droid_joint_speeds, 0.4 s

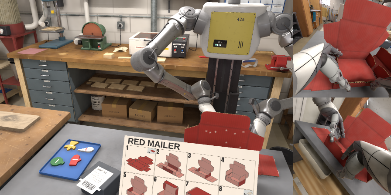R joints 62 36 -125 120 -18 -74 120, 432 -33 890, 19 9 -98, 88 42 21, 27, tips 14 21 134, 16 81 135, 7 47 80, -11 44 71. L joints 11 39 -56 113 -7 -40 107, 521 79 911, 13 -69 -71, -98 -20 1, 104, tips 9 11 133, 25 -111 135, 8 -114 135, -12 -114 131. Torso joints 880. Base. Camera 1480 -56 1568, -86 -26 -43, -28 96 -1

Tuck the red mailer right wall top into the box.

[0.00, 0.00, 0.00, 0.00, 0.00, 0.00, 0.00, 0.74, 0.000, 0.000, 0.000, 0.001, -0.001, 0.003, 0.000, 0.000, 0.000, 0.000, 0.000, 0.000, -0.20, -0.18, 0.13, -0.11, -0.42, 0.10, -0.02, 0.00, 0.000, 0.000, 0.000, 0.000, 0.000, 0.000, 0.001, 0.004, 0.001, 0.001, 0.004, 0.002, 0.000, 0.000, 0.000, 0.000]
